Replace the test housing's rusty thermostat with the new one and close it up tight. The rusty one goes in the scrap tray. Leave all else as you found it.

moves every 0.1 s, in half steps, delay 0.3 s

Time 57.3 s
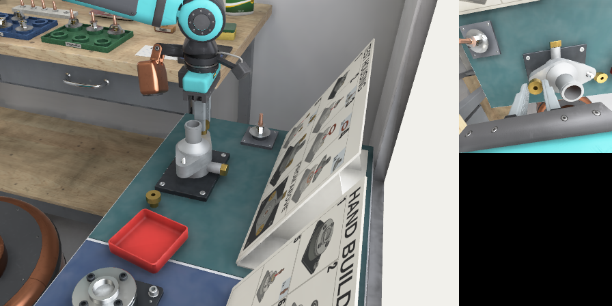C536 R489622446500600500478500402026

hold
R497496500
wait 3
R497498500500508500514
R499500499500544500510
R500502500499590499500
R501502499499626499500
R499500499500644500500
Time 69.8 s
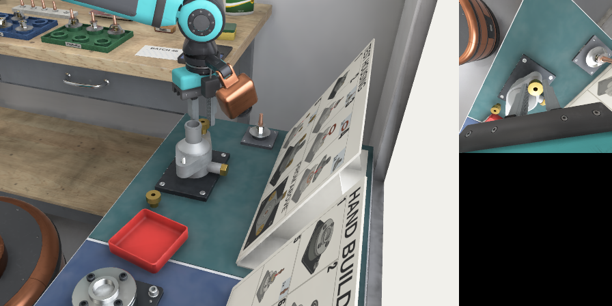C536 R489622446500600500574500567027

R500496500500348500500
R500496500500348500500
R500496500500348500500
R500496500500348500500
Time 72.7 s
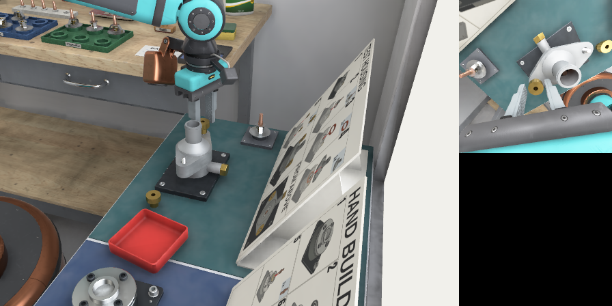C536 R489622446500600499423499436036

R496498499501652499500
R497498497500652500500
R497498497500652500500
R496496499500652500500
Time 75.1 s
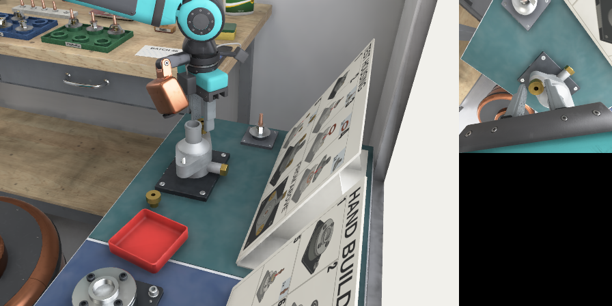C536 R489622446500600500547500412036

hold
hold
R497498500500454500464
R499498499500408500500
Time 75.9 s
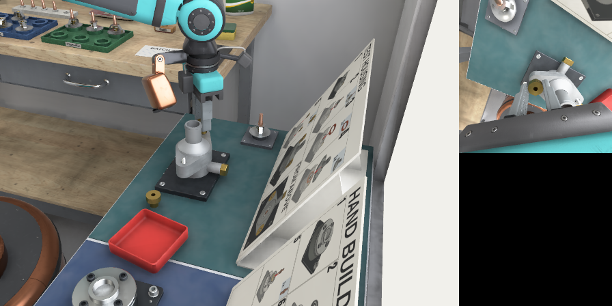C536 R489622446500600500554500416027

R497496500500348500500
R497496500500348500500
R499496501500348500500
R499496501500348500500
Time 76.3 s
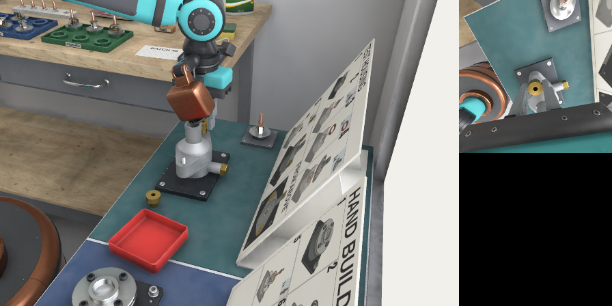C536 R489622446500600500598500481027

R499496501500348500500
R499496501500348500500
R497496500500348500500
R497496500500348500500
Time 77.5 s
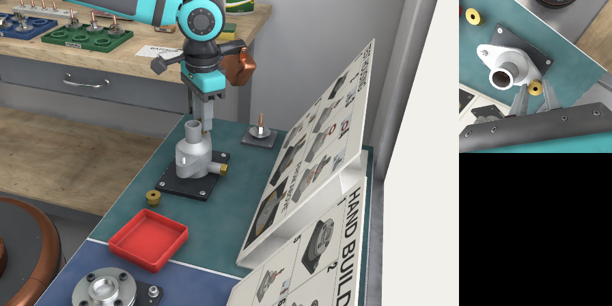C536 R489621446500600500435500576027

R499496499500348500500
R497496500500348500500
R497496500500348500500
R497496500500348500500
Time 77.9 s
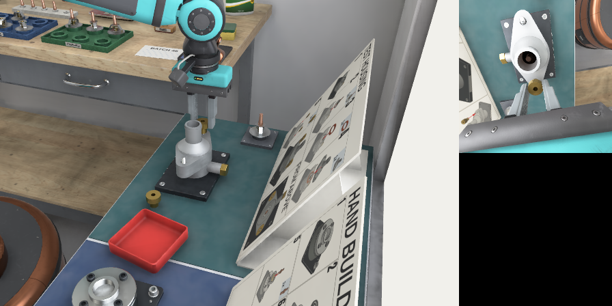C536 R489621446500600500400500504027

R497496500500348500500
R497496500500354500500
R497496500500394500500
R497496500500438500500
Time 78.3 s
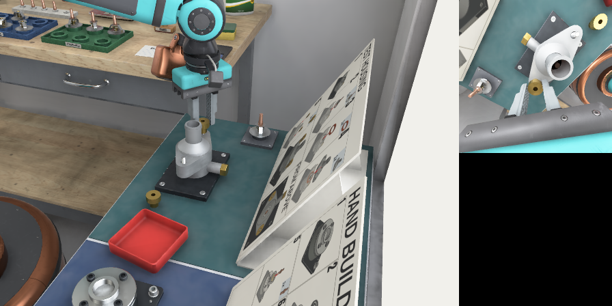C536 R489621446500600500429500430027

hold
hold
hold
hold
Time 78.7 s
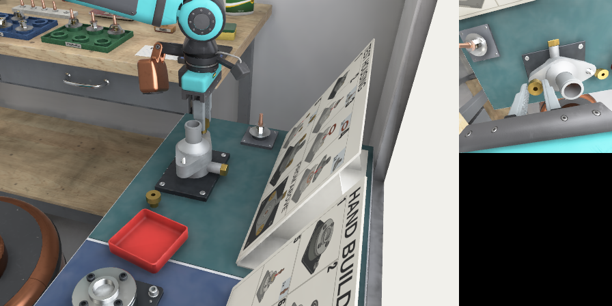C536 R489621446500600500477500403027

R497496500500546500515
R497496500500592500509
R497498500500630500500
R499498499500646500500
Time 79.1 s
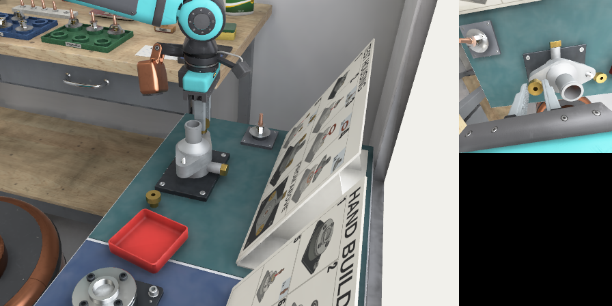C536 R489621446500600500478500402029

R499498499500650500500
R497496497500652497500
R497496497500652497500
R496496499500652497500
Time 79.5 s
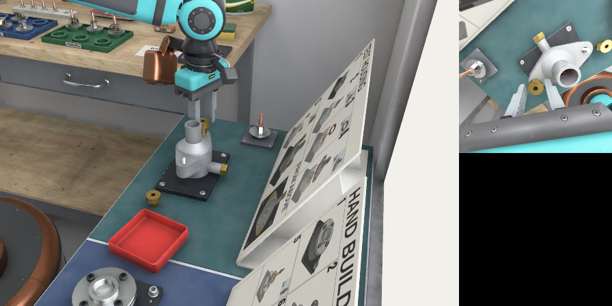C536 R489621446499600499423499436036

R497498500501652499500
R499498499501652499500
R499498499500652500500
R499498499500652500500
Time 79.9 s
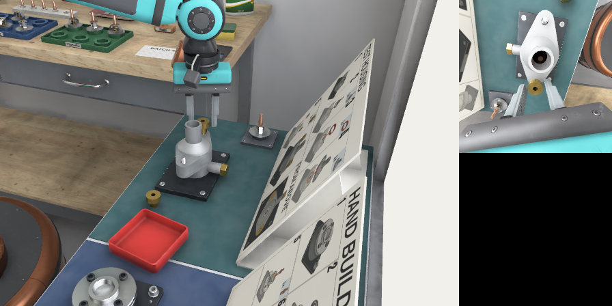C536 R489621446500600499401500513036

R497498500500650500500
R497496500500650497500
R497496500500652497500
R497496500499652499500
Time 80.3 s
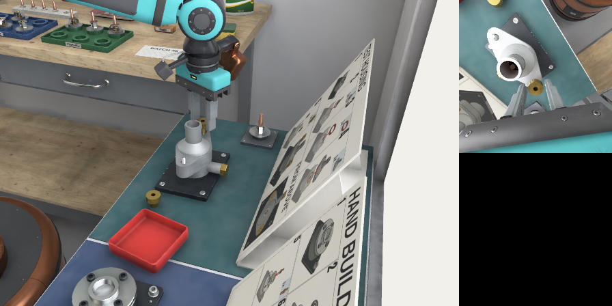C536 R489621446499600500442500582036

R497498500500652500500
R499498499500652500500
R499496499500652500500
R499496499499652499500
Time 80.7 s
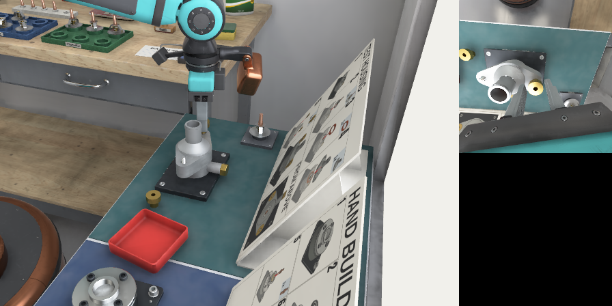C536 R489621446500600500520500598036

R497496500499652499500
R497498500499652499500
R497498500500652500500
R499498499500652500500
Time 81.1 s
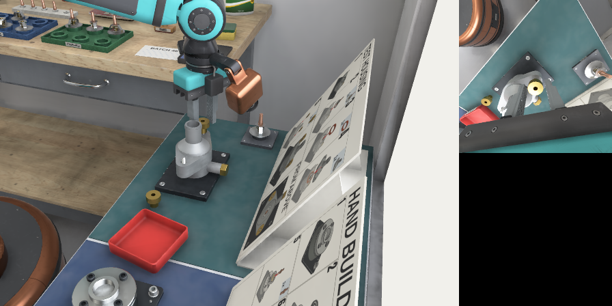C536 R489621446500600500586500552036

R499498499500652500500
R499498499500652500500
R497498500500652500500
R497496500500644500500
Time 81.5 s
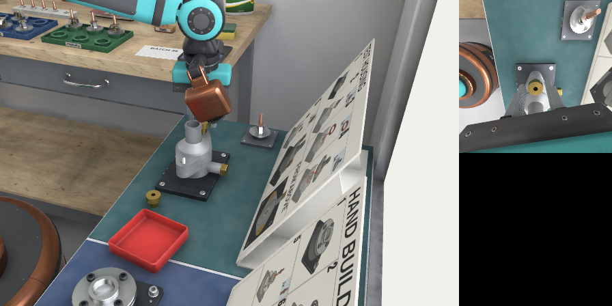C536 R489621446500600500596500472036

R497496500500606500500
hold
hold
hold
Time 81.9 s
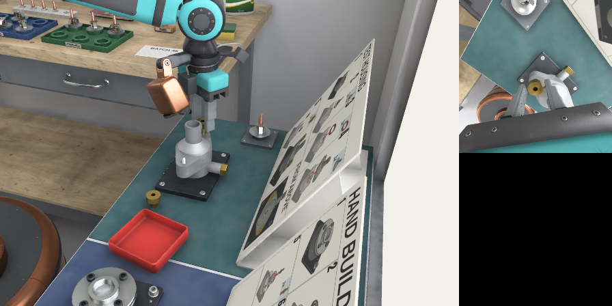C536 R489621446500600499547499412036

hold
hold
R499498499500456500464
R499496499500410500500
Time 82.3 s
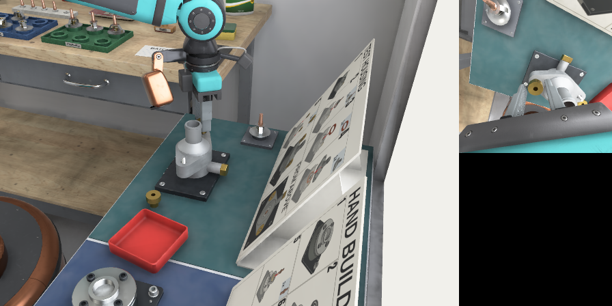C536 R489621446500600499531500405036

R499496499500370500500
R499496499500354500500
R499496499500350500500
R499496499500350500500
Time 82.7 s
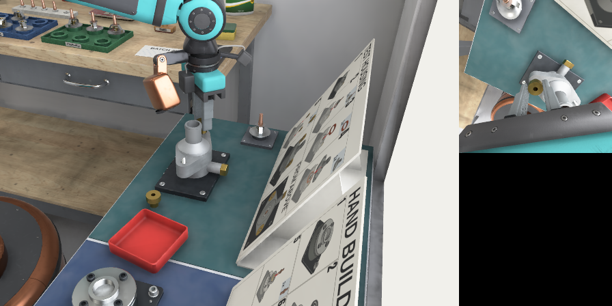C536 R489621446500600500562500421027

R499494499500348500500
R499494499500348500500
R499494499500348500500
R500494497500350500500
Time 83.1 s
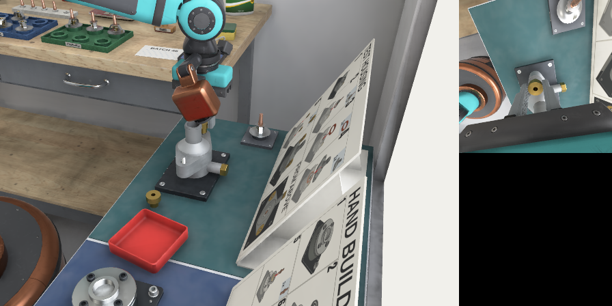C536 R489621446500600500600500491027

R500494497500350500500
R500494497500350500500
R499494499500348500500
R499494499500348500500
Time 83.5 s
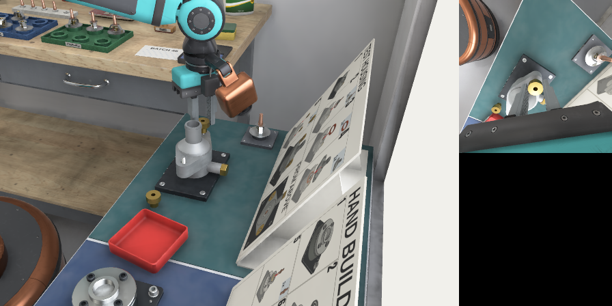C536 R489621446500600500575500566027

R499494499500348500500
R499492499500350500500
R499492499500350500500
R499492499500350500500
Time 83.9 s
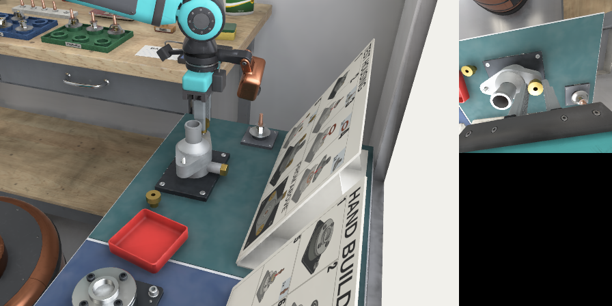C536 R489621446500600500502500600027

R499492499500348500500
R499492499500348500500
R499492499500348500500
R497494500500356500500
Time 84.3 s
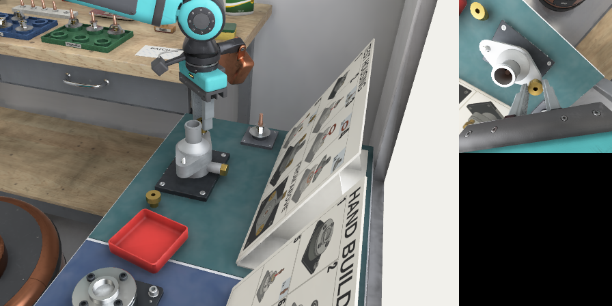C536 R489621446500600500429500570027

R497496500500394500500
hold
hold
hold
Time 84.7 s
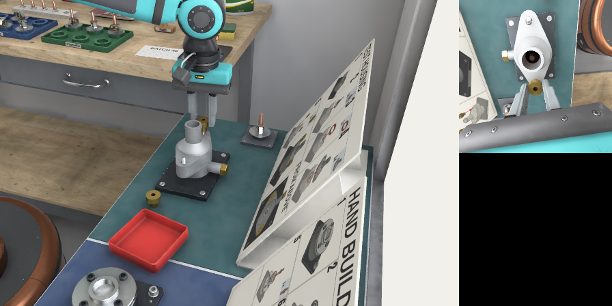C536 R489620446500600500400500501027

R499496499500498500500
hold
hold
R500476500500508500500
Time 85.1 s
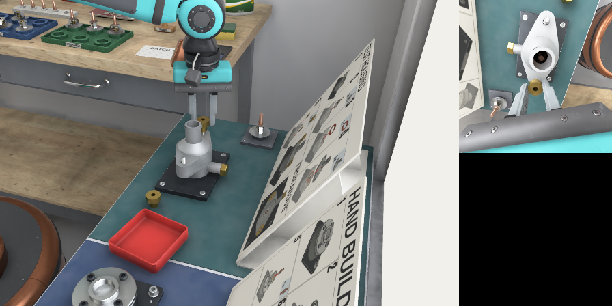C536 R489620446500600500400500490027

R504460498500518500500
R520458496500540500500
R536474492500562500500
R549502490500584500500
R553524491500598500500
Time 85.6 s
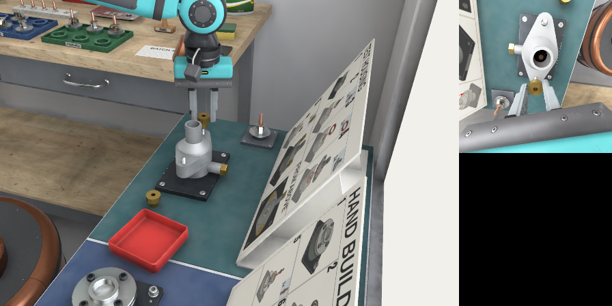C536 R490616446500600500400500498027

R549538493500606497500
R545546492500610497500
R539550492500610497500
R538552491500610500500
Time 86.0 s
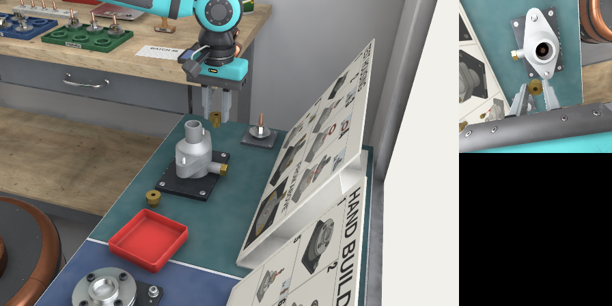C536 R498619445499600500411499545027

R536554492500610500500
R535556491500606500500
R532556491499592499500
R528554493499572499500
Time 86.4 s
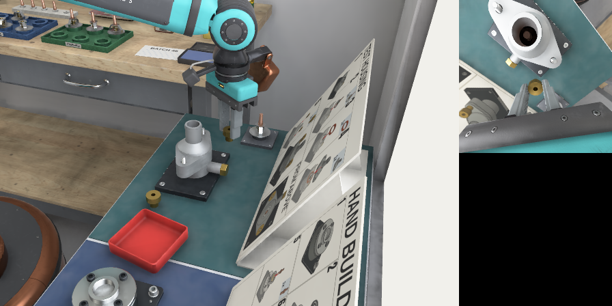C536 R505627444499600500452499588027

R520546496499546499500
R513536498
R504522498
R500512500501502499514
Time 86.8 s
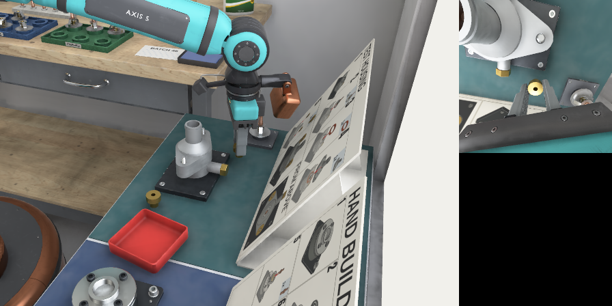C536 R510636443499600500494500600027

R497502500501500499513
hold
R497496500500500500500
hold
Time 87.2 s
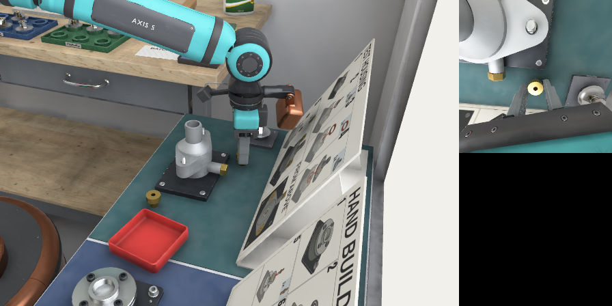C536 R511639443500600500498500600040

hold
R499498499
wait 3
R497474500
R496448499
R484414494500506500500
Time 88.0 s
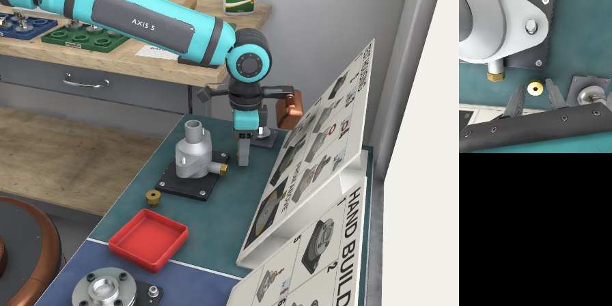C536 R511639443500600500498500600040

R470392489500512500510
R448380480500520500500
R426376474500528500500
R410384468500532500500
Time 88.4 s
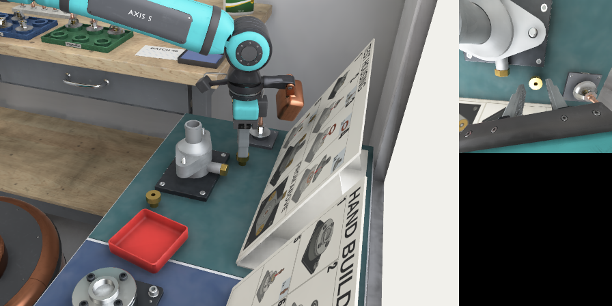C536 R509630442500600500500500600050

R402400463500532500500
R405440466500530500500
R415484469500524500500
R438526477500520500500
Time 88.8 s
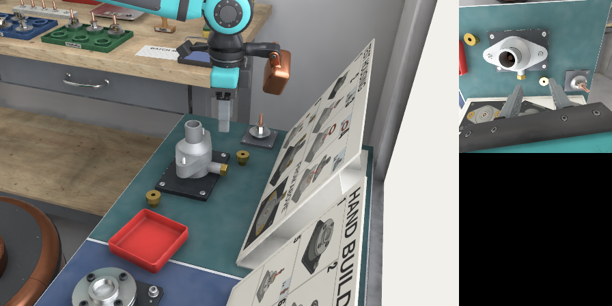C536 R497612438500600500515500599050

R461550484500514500500
R480554490
R490548496
R494530497
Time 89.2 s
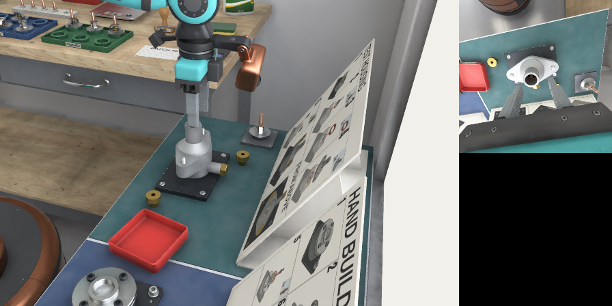C536 R486612433500600501527499596050

R496514499
hold
hold
hold
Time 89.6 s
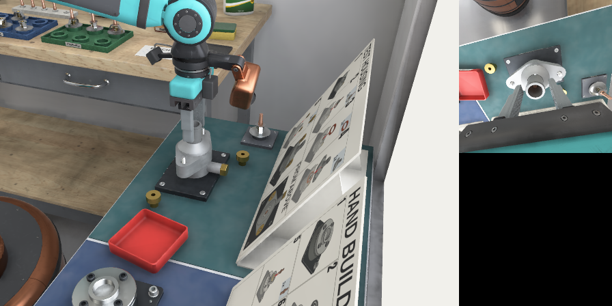C536 R485618433500600500529500596050

R497498500500500500460
R497498500500500500460
R497498500500500500460
R499498499500500500468
hold
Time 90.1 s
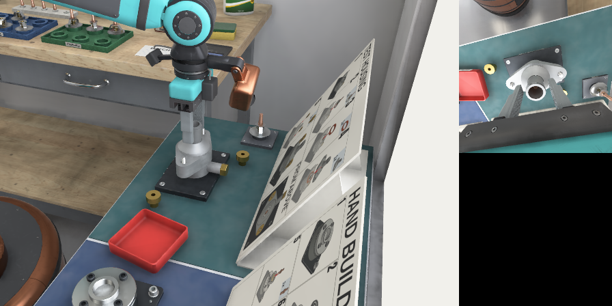C536 R485619433500600500529500596032

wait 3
R497476500
R497454500
R499428504
R499414513
R503418545
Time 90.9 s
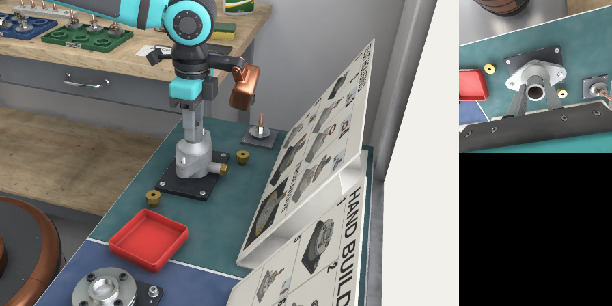C536 R485617433500600500529500596031

R506432580
R510456611
R516482629
R517514636
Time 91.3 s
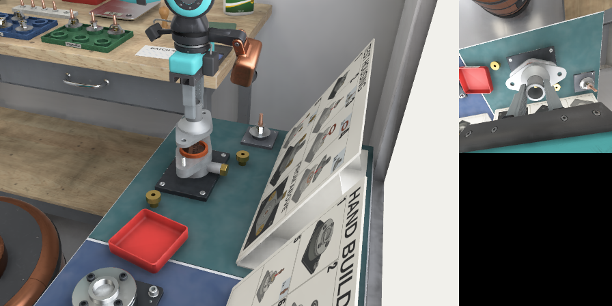C536 R486605438500600500529500596031

R516542635
R514572620
R511596599
R508612566
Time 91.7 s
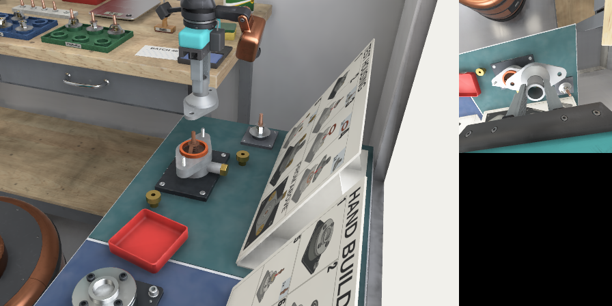C536 R489605459500600500529500596031

R505616539
R501600517
R499580504
R497554500
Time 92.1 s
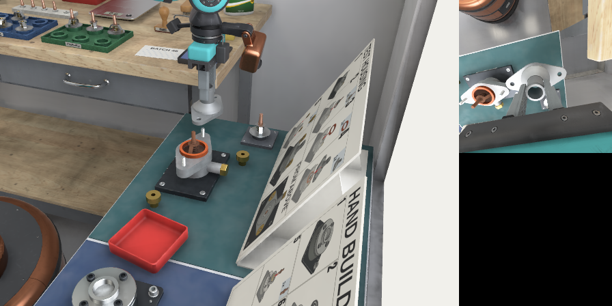C536 R491621472500600500529500596031

R497536500
R497520500
R497510500500500500519
hold
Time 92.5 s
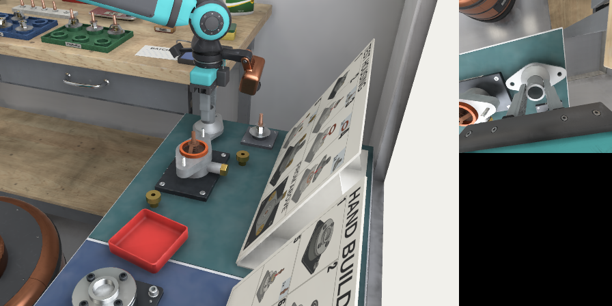C536 R491632472500600500529500596031

hold
hold
hold
hold
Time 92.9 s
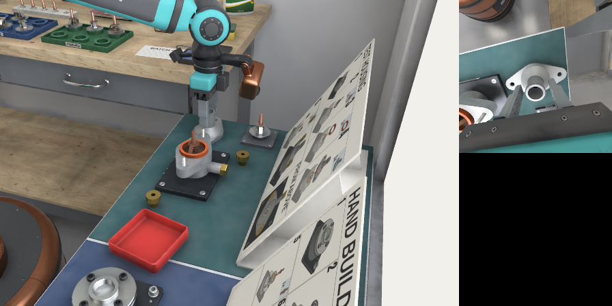C536 R491634473500600500529500596050

R498474496
R498450487500500500520
R495416463
R491398435
R485394406
R481404384
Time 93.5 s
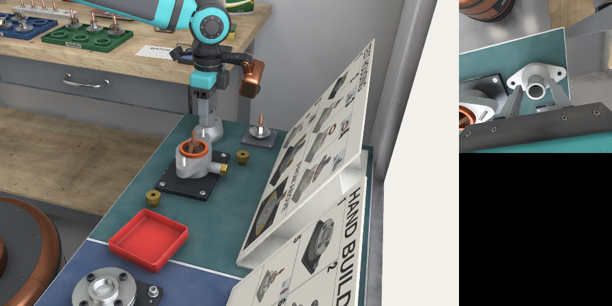C536 R491630472500600500529500596061

R478428365
R478456357
R478504365
R478544386
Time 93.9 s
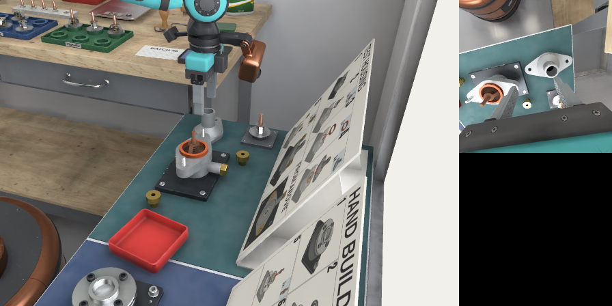C536 R489615458500600501529499596070

R483572420
R489582452
R493572478
R495554490
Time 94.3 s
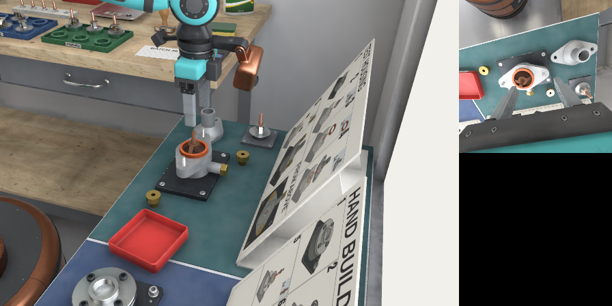C536 R486615438500600501529499596070

R497532497
R499514499499500499480
hold
hold
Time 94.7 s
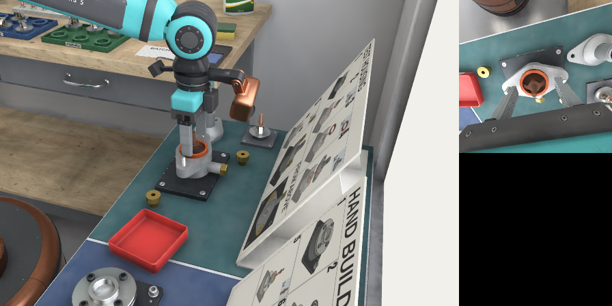C536 R485627433499600500529500596070

hold
hold
hold
R497476500501500499490
